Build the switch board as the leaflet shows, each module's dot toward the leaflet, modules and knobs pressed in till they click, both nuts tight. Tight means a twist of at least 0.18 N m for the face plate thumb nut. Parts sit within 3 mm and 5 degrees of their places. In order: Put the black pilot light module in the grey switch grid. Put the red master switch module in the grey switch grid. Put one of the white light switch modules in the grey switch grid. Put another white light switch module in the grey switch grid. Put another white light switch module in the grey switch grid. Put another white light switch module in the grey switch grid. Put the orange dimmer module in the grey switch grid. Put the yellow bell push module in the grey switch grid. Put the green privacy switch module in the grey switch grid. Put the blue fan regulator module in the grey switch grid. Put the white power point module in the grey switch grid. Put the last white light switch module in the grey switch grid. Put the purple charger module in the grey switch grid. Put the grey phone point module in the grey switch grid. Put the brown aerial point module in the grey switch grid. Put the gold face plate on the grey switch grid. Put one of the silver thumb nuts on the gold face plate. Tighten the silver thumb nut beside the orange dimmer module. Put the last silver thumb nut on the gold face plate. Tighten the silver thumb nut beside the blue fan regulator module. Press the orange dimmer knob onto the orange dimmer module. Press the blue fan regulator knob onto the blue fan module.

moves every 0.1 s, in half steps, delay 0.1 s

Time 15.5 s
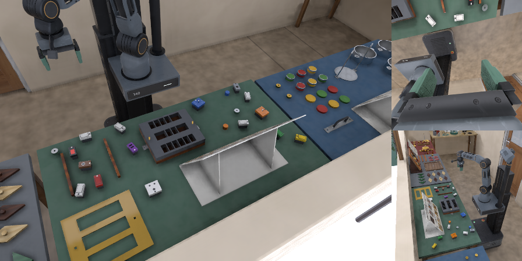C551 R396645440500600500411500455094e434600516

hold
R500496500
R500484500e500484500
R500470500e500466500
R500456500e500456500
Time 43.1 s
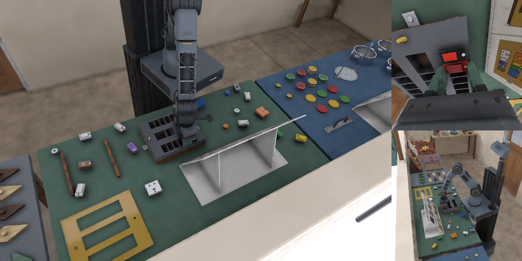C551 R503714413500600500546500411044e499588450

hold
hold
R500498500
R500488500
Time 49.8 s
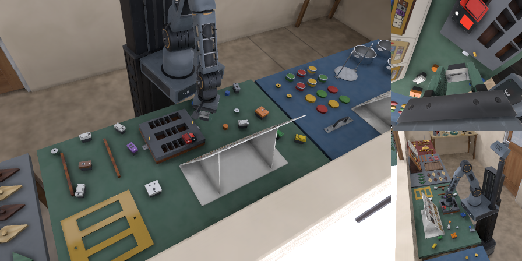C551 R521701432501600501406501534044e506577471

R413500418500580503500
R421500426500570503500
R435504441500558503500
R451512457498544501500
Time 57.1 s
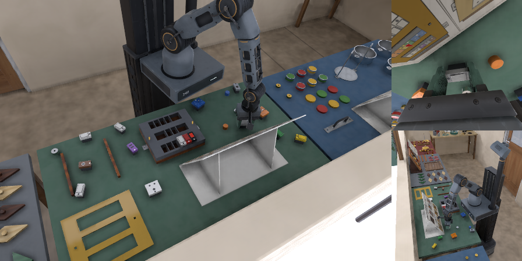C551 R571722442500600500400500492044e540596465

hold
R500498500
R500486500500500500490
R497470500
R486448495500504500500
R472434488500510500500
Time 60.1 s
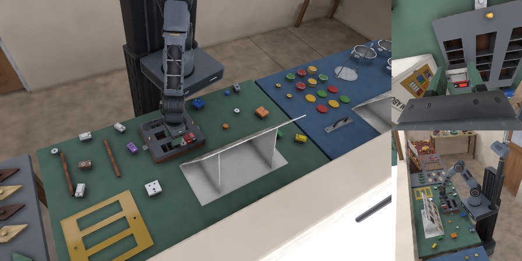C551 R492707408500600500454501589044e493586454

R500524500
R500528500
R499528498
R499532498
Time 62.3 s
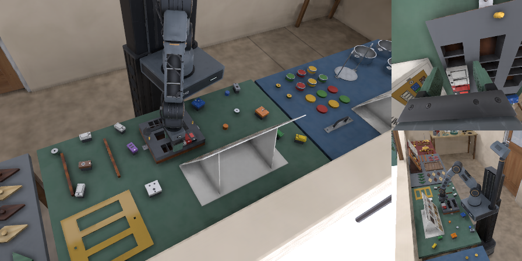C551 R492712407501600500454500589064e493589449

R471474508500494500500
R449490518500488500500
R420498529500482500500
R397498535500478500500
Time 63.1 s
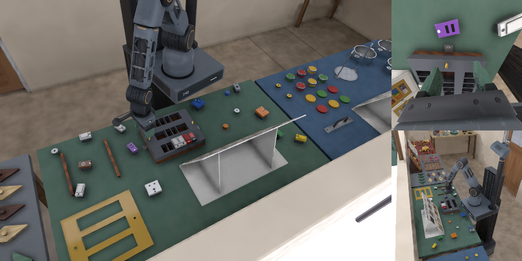C551 R459707419501600500433501574064e478585458

R389504541501476502500
R403506536500478500500
R424516528500484503500
R447528522500488503500
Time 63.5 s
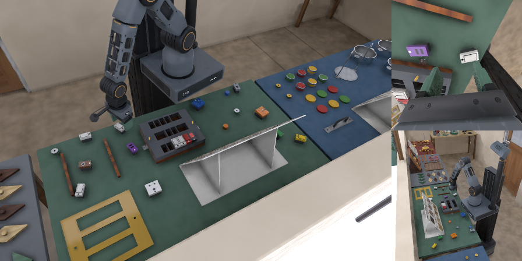C551 R437708427501600500421501562064e466586462

R469532512
R485530506
R496522501501498502500
R500514500
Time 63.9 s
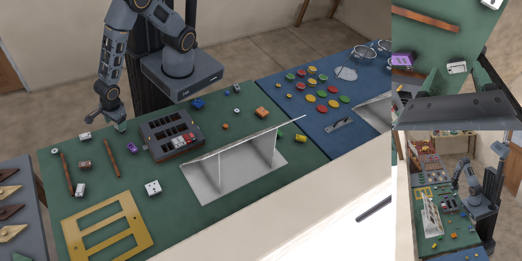C551 R431715430500600500419500559064e459591461

R503506500500500500500
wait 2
R499500498
R500502500
R503508500
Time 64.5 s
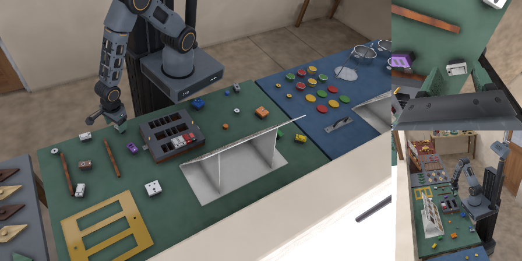C551 R431716430500600500419500558064e458592460

R504516499
R504520499
R503518500
R501512502
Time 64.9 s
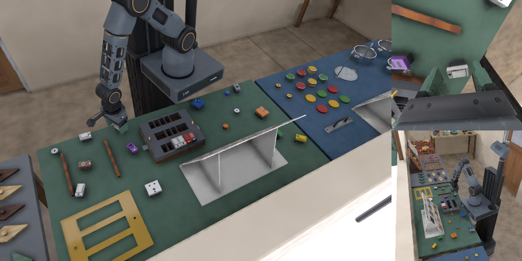C551 R432719430500600500419500558064e457593458

R500508500
hold
R500502500
hold
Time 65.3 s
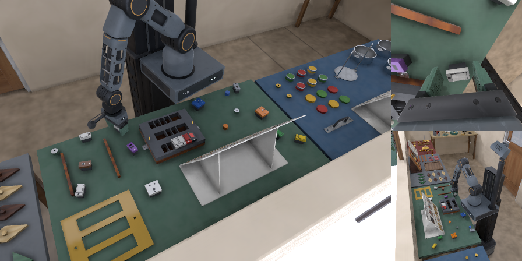C551 R432721430500600500419500558064e456595457

hold
R500500500500500500472
hold
hold
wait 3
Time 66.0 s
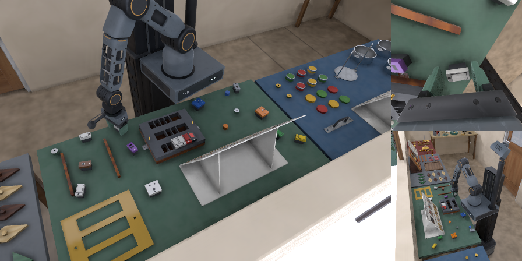C551 R432721430500600500419500558053e456595457

hold
hold
R500498500
R502486499
R508472497500502500500
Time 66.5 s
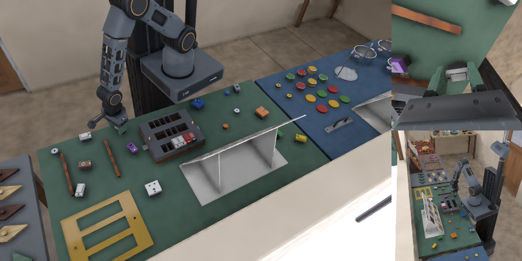C551 R432721430500600500419500558044e456595457

R526450488500506500500
R545434480500510500500
R572428470500518500500
R592430460500522500500
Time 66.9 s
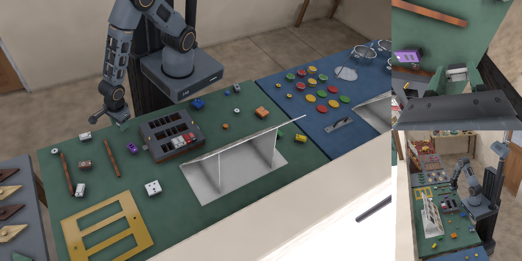C551 R437711428500600500421500562044e464588461

R605446451502526499500
R612466446500528497500
R616484442499528498500
R616492445499526498500
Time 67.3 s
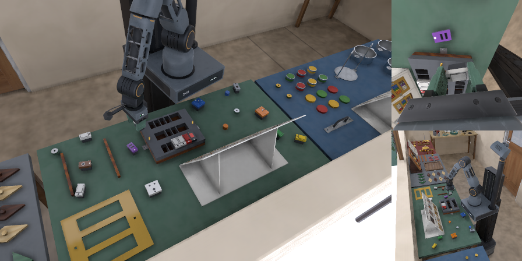C551 R458699418500600500434499575044e478581464

R603500452499524498500
R587508459499522498500
R565516470500518497500
R546522479500512497500
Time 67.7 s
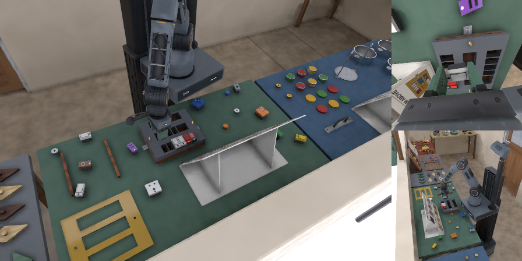C551 R480699408499600500449500586044e488582459

R526524488499506498500
R511524495
R503518498
R502510499500500500500
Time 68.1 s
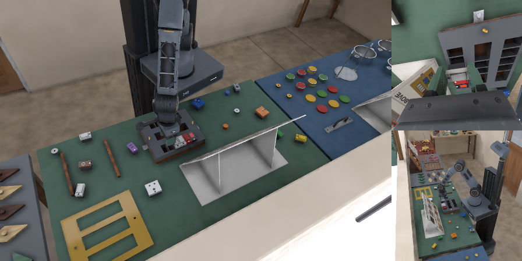C551 R487704405500600500454500589044e490585454

R502504499
hold
hold
hold
R497506500
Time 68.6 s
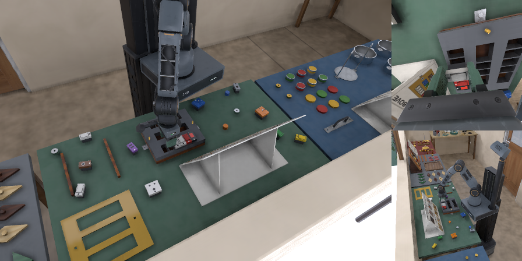C551 R487705405500600500454500589044e490586453

R497512500
R499518498
R500524500
R498528501
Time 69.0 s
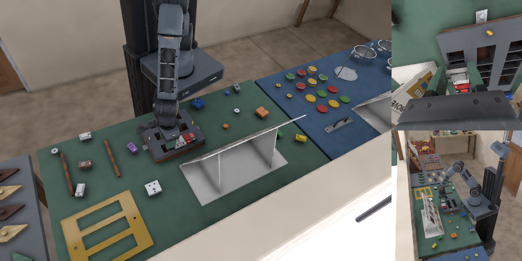C551 R487708404500600500454500589044e490587452

R498530501
R498528501
R498528501
R498524501
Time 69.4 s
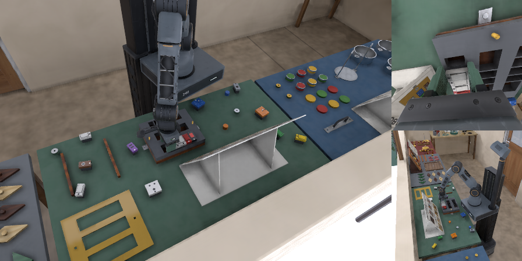C551 R487714405501600500454501589044e490591448

R498520501
R499510498
R500506500
hold
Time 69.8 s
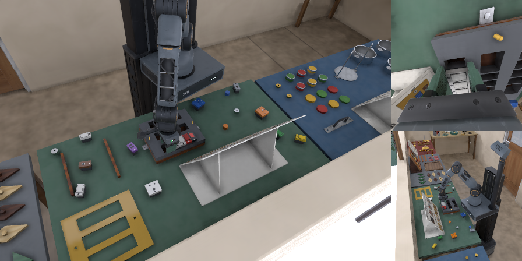C551 R487715405501600500454500589044e490592446

hold
R499502498500500500520
hold
R497500500
hold
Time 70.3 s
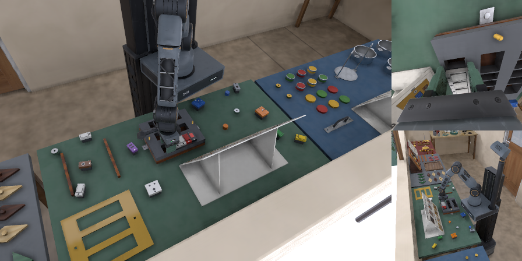C551 R487715405501600500454500589048e490592446

R501498502
R501496502
R500486500
R500476500
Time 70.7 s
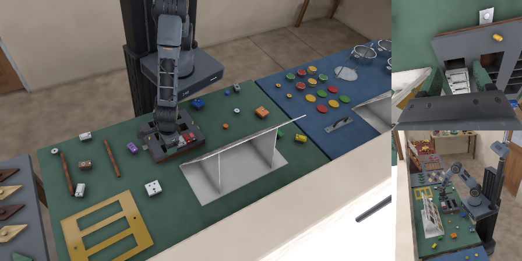C551 R487715405501600500454500589064e490592447

R498466501500498500500
R493464500500496500500
R474474502500488500500
R453488507501476502500
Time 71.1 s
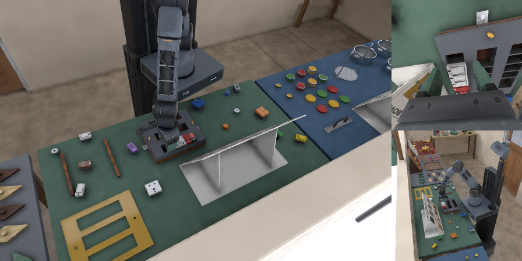C551 R486709405501600500453501588064e490588451

R427498509500462500500
R405502512500452500500
R387502515500444500500
R381500517500440500500
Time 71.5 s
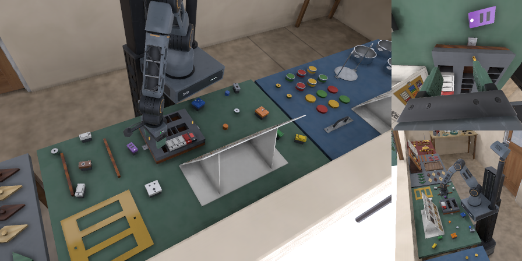C551 R471707407501600500432501573064e482587453

R377498518501438502500
R377498518500436503500
R376498516500436503500
R374500518501438502500
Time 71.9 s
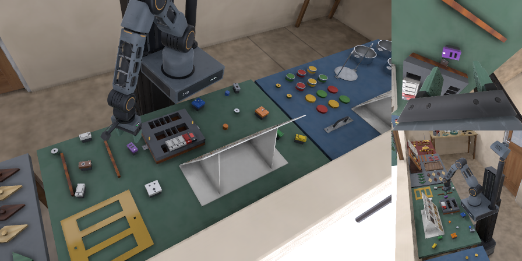C551 R446707410501600500406501535064e470589455

R374500518501438502500
R376500516500440500500
R387500515500446500500
R405506515501454502500
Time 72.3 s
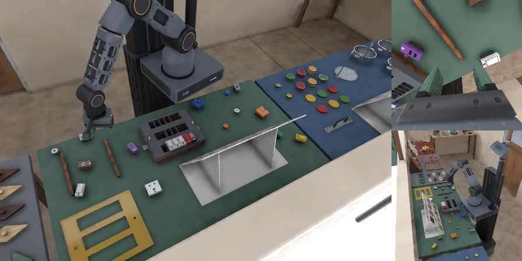C551 R419707414501600500400501490064e457595457

R429520512500464503500
R450532507498474501500
R472534503500486500500
R488532501501494502500
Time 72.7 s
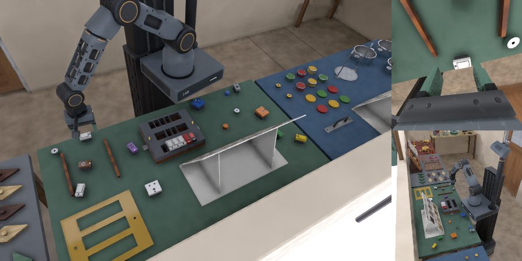C551 R403710416501600500407501463064e448602457

R496522501
R497514500
R497506500
hold
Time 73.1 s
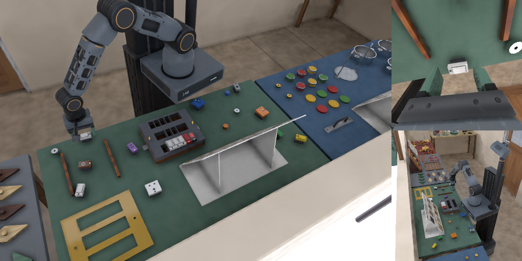C551 R401716417500600501408500461064e445605456

hold
R500510500
R498518501
R498524501
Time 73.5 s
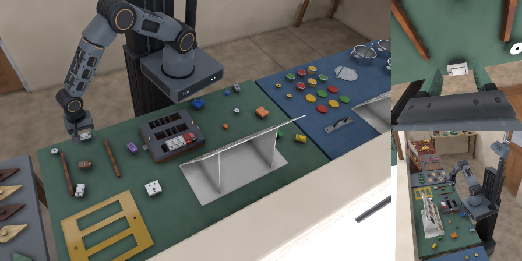C551 R401717417500600501408500461064e445606456

R500520500
R500514500
R499508498
hold
